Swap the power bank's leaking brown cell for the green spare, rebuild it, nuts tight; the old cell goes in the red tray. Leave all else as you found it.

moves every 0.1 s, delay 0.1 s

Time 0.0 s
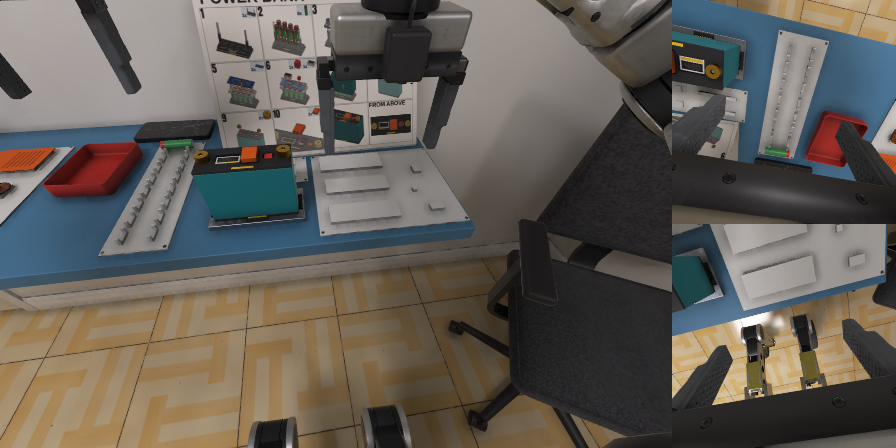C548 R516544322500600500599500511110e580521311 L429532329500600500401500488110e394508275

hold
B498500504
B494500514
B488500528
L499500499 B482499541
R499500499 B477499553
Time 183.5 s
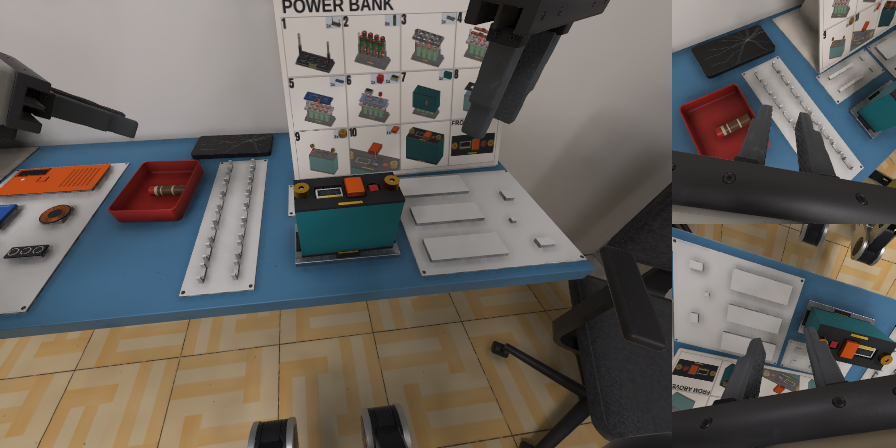C548 R540533313500600500419500441040e605492284 L438541329545568558579500439025e375524240

hold
hold
hold
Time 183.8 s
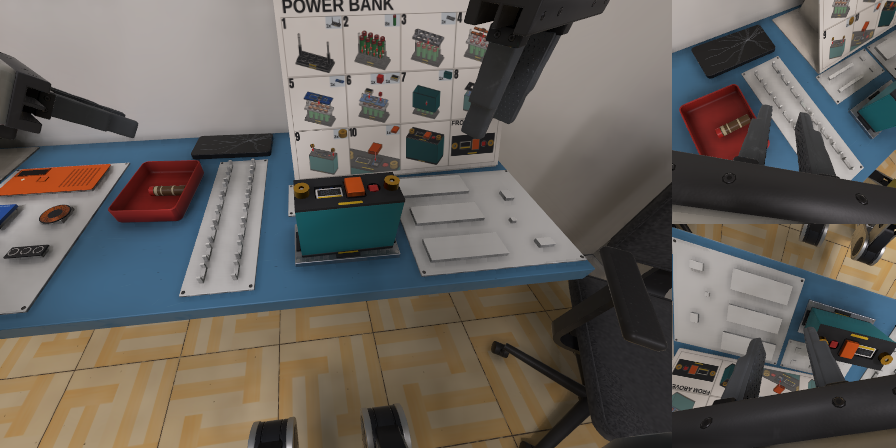C548 R540533313500600500419500441040e605492284 L438541329545568558579500439025e375524240

done
